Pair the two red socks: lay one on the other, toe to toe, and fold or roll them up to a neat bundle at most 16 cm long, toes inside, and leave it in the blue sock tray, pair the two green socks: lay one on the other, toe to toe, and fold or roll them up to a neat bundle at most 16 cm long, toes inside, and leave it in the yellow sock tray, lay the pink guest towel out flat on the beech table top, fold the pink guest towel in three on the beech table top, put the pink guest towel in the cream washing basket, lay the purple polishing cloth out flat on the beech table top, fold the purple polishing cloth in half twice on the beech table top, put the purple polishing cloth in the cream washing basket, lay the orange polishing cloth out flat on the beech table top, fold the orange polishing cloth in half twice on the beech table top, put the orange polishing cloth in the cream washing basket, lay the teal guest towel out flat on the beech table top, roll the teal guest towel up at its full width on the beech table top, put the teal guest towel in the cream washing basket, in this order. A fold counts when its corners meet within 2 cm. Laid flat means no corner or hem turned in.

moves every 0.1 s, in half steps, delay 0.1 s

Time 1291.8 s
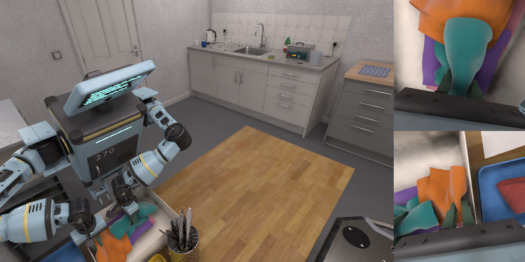C532 R393705366500600499429499429013e324629339 L417715401500600500427500568032e476627440

hold
R500500500
hold
R502500501500500500515
R503500502500500500509
R504498505500500500511
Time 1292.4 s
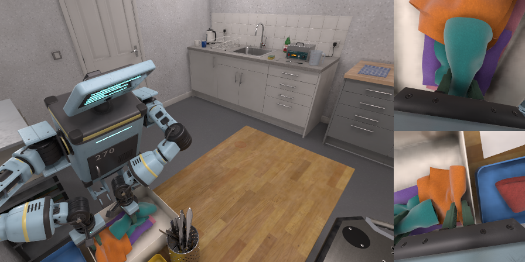C532 R392704366500600499429499429013e323629339 L417715401500600500427500568032e476627440

R504496505
R504494505500500500511
R504490505
R502484504500500500506
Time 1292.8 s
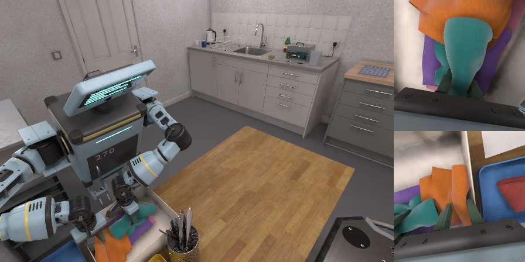C532 R393703367500600499429499429036e324629339 L417715401500600500427500568032e476627440

R503474502
R505464499500500500504
R507458500
R507456500
